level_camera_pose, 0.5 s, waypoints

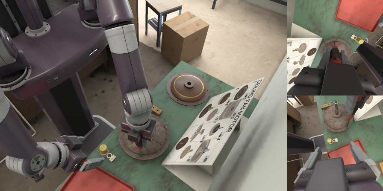R -174 658 274, 39 82 42, 73 0 -68, 94. L -16 665 314, 0 100 -1, -94 0 35, 33. Base. Camera 865, 0 80 60, 100 0 0
R456665319539582542573500432094 L496666329500600499406500535033 B500500500

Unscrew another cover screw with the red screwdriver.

R457665319 L498667328500600499409500459023
